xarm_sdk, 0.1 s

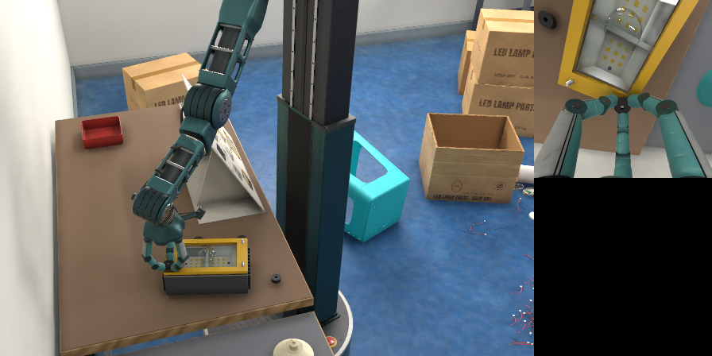R 456 185 94, 0 0 -100, 60 80 0, 17, tips 0 -18 152, 14 8 151, -15 8 151. Base. Camera 867 1204 1117, -46 -67 -58, -83 56 0
arm.set_servo_cartesian([455.5, 184.6, 94.0, -179.9, -0.3, 143.3])
arm.set_gripper_position(100)
arm.move_thumb(0.0, -17.8, 151.6)
arm.move_index(14.1, 8.2, 151.3)
arm.move_middle(-14.6, 8.4, 151.2)
base.move(0.0, 0.0, 0.0)

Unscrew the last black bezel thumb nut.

arm.set_servo_cartesian([457.9, 184.8, 95.9, -180.3, 0.1, 170.8])
arm.set_gripper_position(121)
arm.move_thumb(0.0, 11.7, 132.9)
arm.move_index(-20.0, -10.9, 123.4)
arm.move_middle(19.1, -11.4, 122.6)
